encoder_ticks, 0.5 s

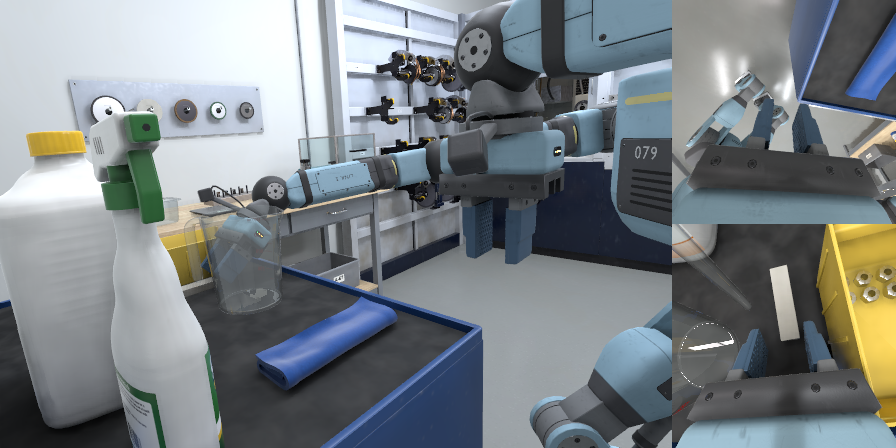R joints 83 -3 -84 23 -79 41 -26, 926 2 29, 54 51 -67, 68 -73 0, 47. L joints 114 54 -108 111 103 -87 101, 540 301 133, 0 1 -100, 73 -69 -1, 27. Torso joints 268. Camera 678 667 244, 4 -98 -21, -100 -3 -8
2994,2016,1088,2315,1149,2517,1749,47,3343,2663,822,3312,3225,1056,3198,27,268

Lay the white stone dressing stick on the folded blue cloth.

2967,2008,1089,2321,1120,2336,1812,40,3343,2663,822,3312,3225,1056,3199,27,268
